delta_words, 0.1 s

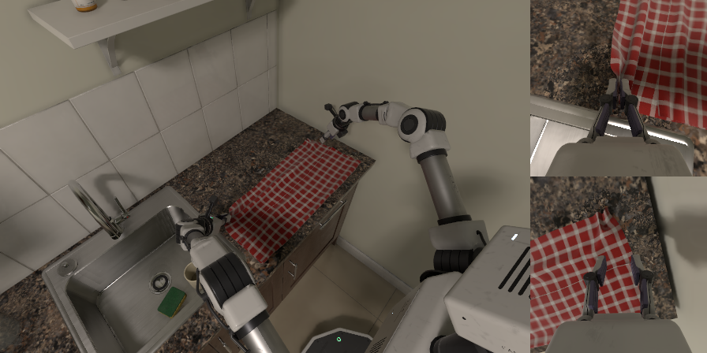R 258 840 933, -21 91 36, 86 0 51, 40. L -177 877 540, 38 67 64, 86 0 -51, 4. Camera 1835, -3 76 64, 100 3 0

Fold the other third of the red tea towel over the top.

R left 2 up 6 away 1 tipaway 1 ccw 2 tipleft 1 L right 0 open 3
